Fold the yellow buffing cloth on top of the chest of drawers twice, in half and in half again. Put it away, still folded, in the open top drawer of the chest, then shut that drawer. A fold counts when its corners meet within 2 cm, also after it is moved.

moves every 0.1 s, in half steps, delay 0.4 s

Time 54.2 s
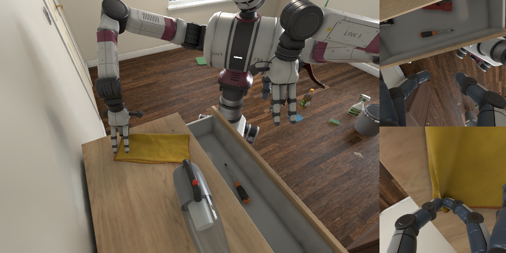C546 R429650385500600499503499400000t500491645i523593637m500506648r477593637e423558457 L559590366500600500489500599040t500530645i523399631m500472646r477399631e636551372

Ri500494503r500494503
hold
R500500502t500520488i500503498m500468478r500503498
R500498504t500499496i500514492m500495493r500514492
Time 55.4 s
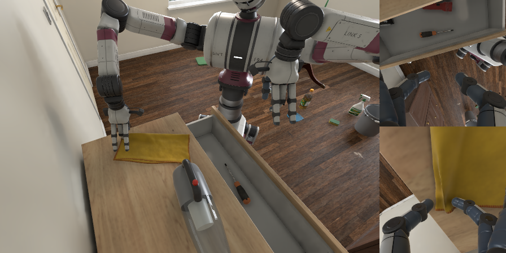C546 R429648386500600499503499400037t500472645i523599632m500527646r477599632e423557459 L559590366500600500489500599040t500530645i523399631m500472646r477399631e636551372

R552474464502424502500e516494463
R564480457500418500500
R570482453500416500500
R570484453500414500500
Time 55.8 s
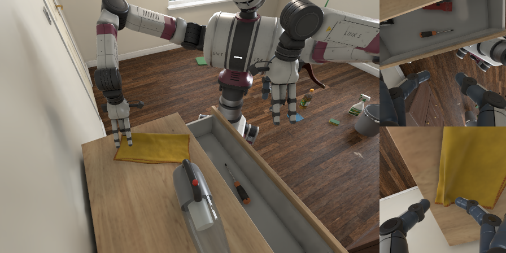C546 R431642386500600499524499403040t500470645i523602629m500528647r477602629e423556461 L559590366500600500489500599040t500530645i523399631m500472646r477399631e636550372

R568486453500416500500e528500447
R564486455500420500500e526504451
R552488464500436500500e522504463
R537490474500454500500
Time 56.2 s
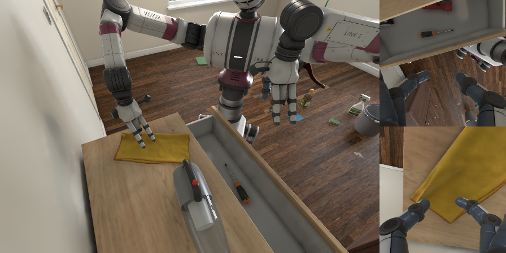C546 R445636376500600500579500439040t500470645i523602629m500528647r477602629e429553448 L559590366500600500489500599040t500530645i523399631m500472646r477399631e636550372

R521496487500474498500
hold
R500500500
hold
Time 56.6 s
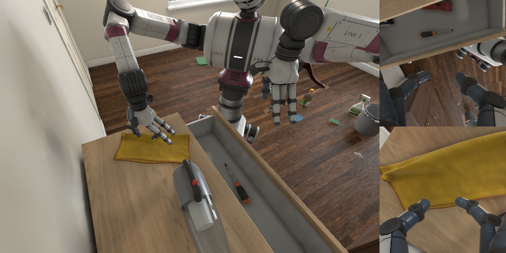C546 R456634368499600500599501484040t500470645i523602629m500528647r477602629e433554441 L559590366500600500489500599040t500530645i523399631m500472646r477399631e636550372

R500502502
R504516510
R505532520
R509546528498502500500
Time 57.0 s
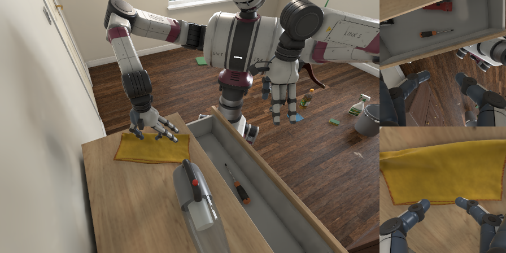C546 R459633366500600500600500495040t500470645i523602629m500528647r477602629e434554439 L559590366500600500489500599040t500530645i523399631m500472646r477399631e636550372

R509554534
R509550530500502500500
R507542522500502500500e490516504
R503534512500502500500e492518500
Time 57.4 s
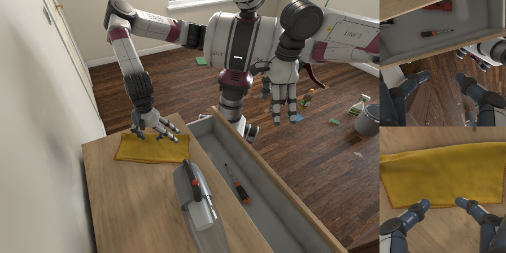C546 R460638369500600500600500495040t500470645i523602629m500528647r477602629e433555440 L559590366500600500489500599040t500530645i523399631m500472646r477399631e636550372

R502528506
R500516502
L500500500
R500500500
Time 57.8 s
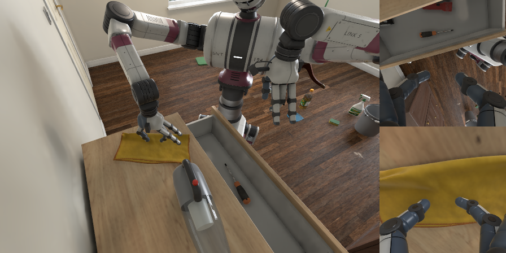C546 R462647374500600500600500494040t500470645i523602629m500528647r477602629e431558441 L559590366500600500489500599040t500530645i523399631m500472646r477399631e636550372

hold
hold
R500502500
R500504500
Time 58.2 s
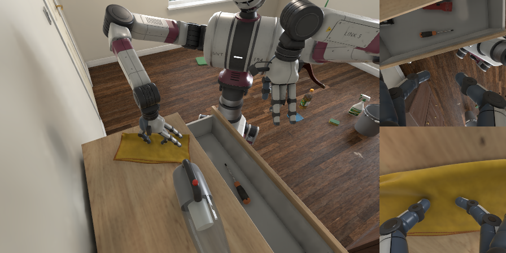C546 R462651375500600500600500493040t500470645i523602629m500528647r477602629e431559441 L559591366500600500489500599040t500530645i523399631m500472646r477399631e636550372

R500506500
R500506500
R500506500
R500506500
hold
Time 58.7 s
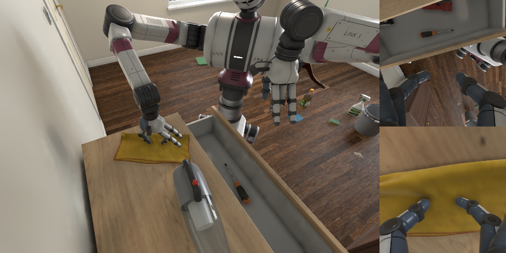C546 R462651375500600500600500493040t500470645i523602629m500528647r477602629e431560441 L559591366500600500489500599040t500530645i523399631m500472646r477399631e636550372

hold
R498506500
Rt500501500
hold
hold
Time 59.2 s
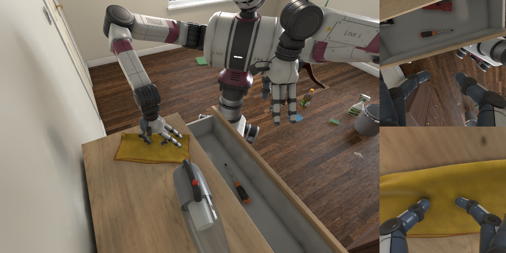C546 R462652375500600500600500493040t500470645i523602629m500528646r477602629e431560440 L559591366500600500489500599040t500530645i523399631m500472646r477399631e636550372

Rt500505500m500496500
R500506500
Rm500496500
Rt500504500m500496500
Rt500504500m500496500
Rt500504500m500496500
Rt500504500m500496500
Rt500504500m500496500
R500504500t500504500
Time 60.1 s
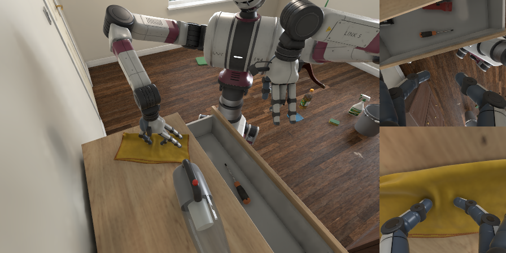C546 R462652375500600499600500493032t500474645i523602629m500524646r477602629e431560440 L559591366500600500489500599040t500530645i523399631m500472646r477399631e636550372

Rt500504500m500496500
R500506500t500504501
Rt500504501m500496501
Rt500504500
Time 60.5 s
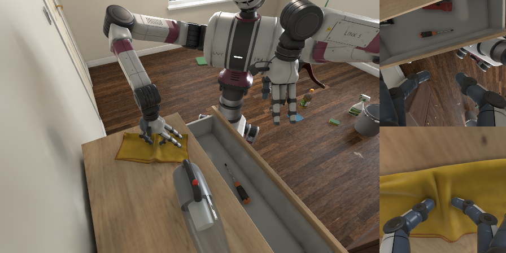C546 R462652375499600499600500493025t500477645i523602629m500520646r477602629e431560440 L559591366500600500489500599040t500530645i523399631m500472646r477399631e636550372

Rt500505500m500496500
R500506502t500505500m500495500
Rt500505500m500495500
Rt500505500m500495500
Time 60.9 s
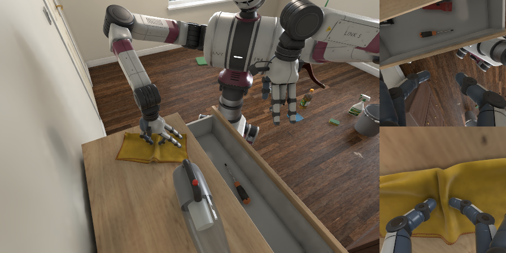C546 R462652375499600499600501493019t500481645i523602629m500517646r477602629e431560440 L559590366500600500489500599040t500530645i523399631m500472646r477399631e636550372

Rt500505500m500494500
Rt500505500m500495500
Rt500505500m500495500
Rt500505500m500494500
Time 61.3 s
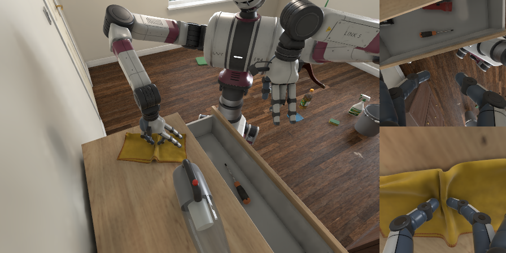C546 R462652375500600499600500493010t500485645i523602629m500513647r477602629e431560440 L559591366500600500489500599040t500530645i523399631m500472646r477399631e636550372

Rt500501500m500496500
R498506500t500511495i500498502m500484492r500498502
Rt500522489i500496504m500469481r500496504
Rt500530482i500494505m500459469r500494505
Ri500494505r500494505
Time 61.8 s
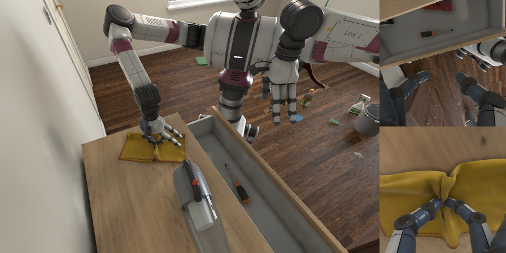C546 R462651375500600499600500493001t500489646i523602629m500508648r477602629e431560440 L559590366500600500489500599040t500530645i523399631m500472646r477399631e636550372

Ri500494505m500459470r500494505
Ri500493505r500493505
Ri500493505r500493505
Ri500493504r500493504
